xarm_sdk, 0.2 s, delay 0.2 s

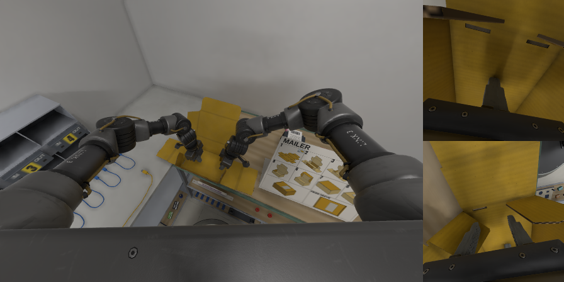R 468 -74 62, 10 21 -97, -91 41 0, 55. L 509 60 26, -10 -23 -97, 91 -41 0, 0. Base. Head -1 54. Camera 120 -2 756, 58 -1 -81, -2 -100 0
right.set_servo_cartesian([467.9, -73.8, 61.7, -179.9, 13.4, -114.1])
right.set_gripper_position(422)
left.set_servo_cartesian([509.3, 60.3, 25.8, 179.9, 14.4, 65.5])
left.set_gripper_position(0)
base.move(0.0, 0.0, 0.0)
head.move(-1.1, 54.5)

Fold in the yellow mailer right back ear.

right.set_servo_cartesian([457.9, -112.5, 64.3, -179.8, 4.7, -113.9])
right.set_gripper_position(530)
left.set_servo_cartesian([509.4, 61.3, 18.7, 180.0, 14.3, 65.6])
left.set_gripper_position(1)
